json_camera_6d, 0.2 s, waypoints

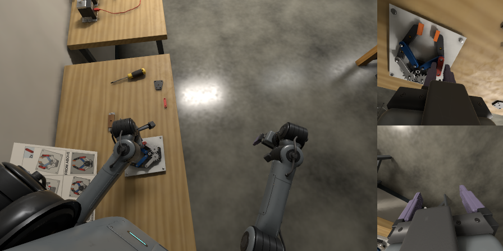R 348 102 778, 0 34 94, 85 50 -18, 94. L -226 83 808, 0 34 94, -32 -89 32, 20. Base. Camera 835, 0 -34 -94
{"right": {"position": [0.348, 0.102, 0.778], "rotation": [0.528, -0.798, 0.292, 0.849, 0.496, -0.181], "gripper": 0.094}, "left": {"position": [-0.226, 0.083, 0.808], "rotation": [-0.947, 0.302, -0.110, -0.322, -0.890, 0.324], "gripper": 0.020}, "base": [0.000, 0.000, 0.000]}

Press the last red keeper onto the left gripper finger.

{"right": {"position": [0.348, 0.102, 0.779], "rotation": [0.528, -0.798, 0.292, 0.849, 0.496, -0.181], "gripper": 0.094}, "left": {"position": [-0.218, 0.060, 0.800], "rotation": [-0.977, 0.200, -0.072, -0.212, -0.918, 0.334], "gripper": 0.040}, "base": [0.000, 0.000, 0.000]}
